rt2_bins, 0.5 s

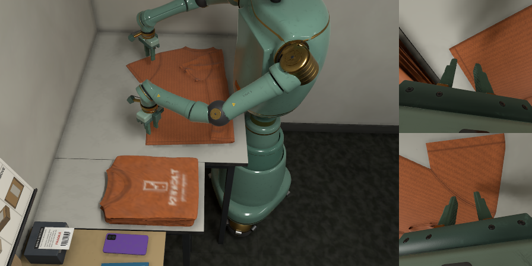R 444 -443 79, 0 0 -100, 43 -91 0, 34. L 525 31 75, 0 0 -100, -80 -60 0, 34. Base. Camera 635 1085 1255, -19 -63 -76, -96 27 2

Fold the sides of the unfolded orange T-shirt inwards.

0 152 121 126 128 130 190 177 129 134 125 128 126 65 175 128 128 128
